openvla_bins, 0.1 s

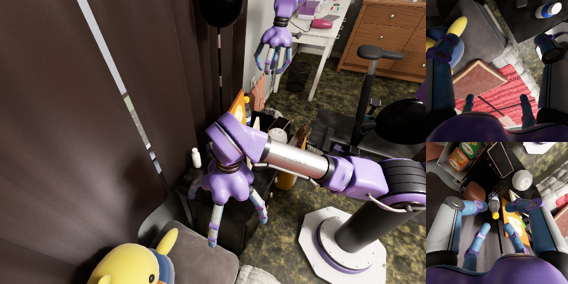R 267 -343 977, -6 78 63, -46 53 -71, 60, tips 0 -42 177, 38 0 177, 0 38 177, -38 0 177. L 38 188 611, 1 74 67, 36 -63 69, 195, tips 0 110 179, 110 0 179, 0 -110 179, -110 0 179. Camera 1568, -6 -67 -74

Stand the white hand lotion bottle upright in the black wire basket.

126 129 124 126 127 129 86 128 128 128 128 128 128 128 128 128 128 128 128 128 132 124 128 127 128 255 128 128 128 128 128 128 128 128 128 128 128 128
